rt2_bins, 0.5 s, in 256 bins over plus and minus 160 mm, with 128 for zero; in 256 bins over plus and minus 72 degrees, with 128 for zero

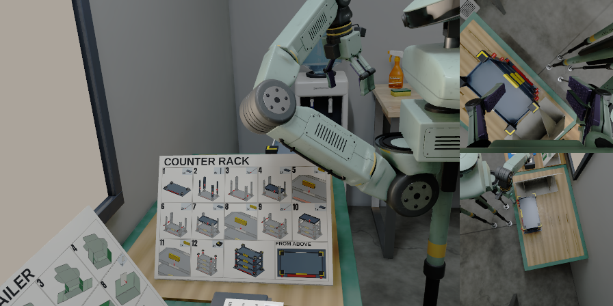R 332 -234 390, -19 -18 -97, -71 70 0, 108. Base. Camera 413 920 627, 20 -92 -33, -98 -19 -7

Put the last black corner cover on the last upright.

1 128 128 128 128 128 128 26 128 128 128
